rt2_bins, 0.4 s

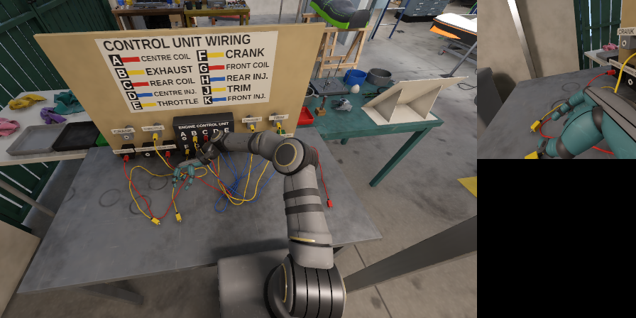R 425 298 120, -75 32 -57, 39 92 -1, 18, tips 12 18 104, 13 61 105, 5 37 62. Base. Head -8 49. Camera 17 148 706, 65 -9 -75, -14 -99 0

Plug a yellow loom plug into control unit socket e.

0 125 131 103 128 128 128 196 128 128 128 128 128 128 128 128 128 128 128 128 128 128
